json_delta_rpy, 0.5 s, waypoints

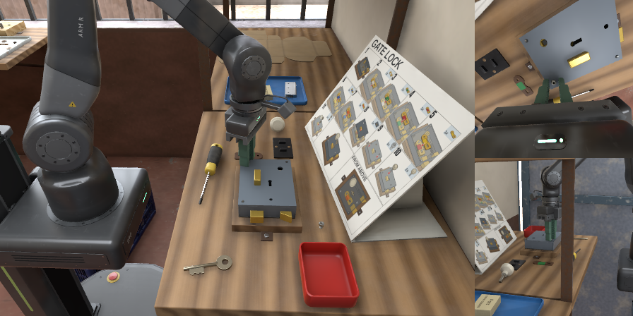R 425 64 73, 0 0 -100, -37 -93 0, 18. Camera 436 -558 537, -4 80 -60, 100 4 -1

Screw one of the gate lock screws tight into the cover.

{"arm": {"position": {"x": 0.9, "y": 0.2, "z": -0.3}, "rotation": {"roll": 0.0, "pitch": 0.1, "yaw": -2.2}, "grip": 0.00}}
